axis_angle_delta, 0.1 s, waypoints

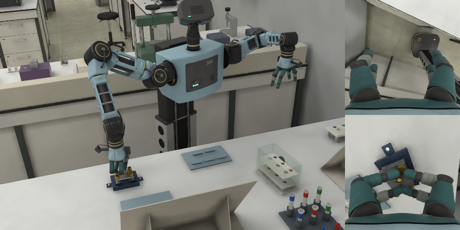R 213 -524 49, 2 3 -100, -74 67 0, 5, tips 19 -12 109, 19 10 109, -19 5 107, -19 -5 108. L 278 402 211, 0 0 -100, 0 -100 0, 112, tips 19 66 131, 19 -66 131, -19 -66 131, -19 66 131. Base. Camera 1361 -1053 988, -72 50 -48, 59 81 -4

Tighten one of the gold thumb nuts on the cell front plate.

right position: 0.0 0.0 0.0; rotation: -0.09 -0.37 0.92 0.6; gripper: 1.2; thumb: 0.0 -0.4 0.0; index: 0.0 0.4 0.0; middle: 0.0 0.4 0.0; ring: 0.0 -0.5 0.0
left position: 0.1 0.0 0.0
base: 0.0 0.0 0.0
